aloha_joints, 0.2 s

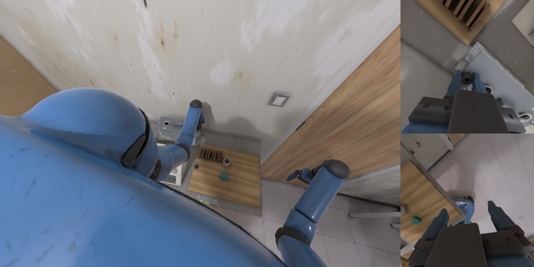R joints 4 20 92 0 -112 -4, 547 -251 216, 0 0 -100, 0 -100 0, 94. L joints 25 25 73 0 -97 -151, 541 428 153, 1 0 -100, -81 59 -1, 28. Torso joints 841. Base. Head 38 55. Camera 87 44 936, 45 35 -82, 62 -79 0
[0.434, 0.435, 1.270, 0.006, -1.698, -2.629, 0.30, 0.076, 0.351, 1.598, 0.000, -1.949, -0.076, 1.00, 0.841, 0.000, 0.000, 0.000, 0.663, 0.960]

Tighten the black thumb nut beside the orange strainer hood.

[0.434, 0.436, 1.266, 0.006, -1.696, -2.628, 0.47, 0.075, 0.352, 1.596, 0.000, -1.948, -0.075, 1.00, 0.841, 0.000, 0.000, 0.000, 0.663, 0.960]
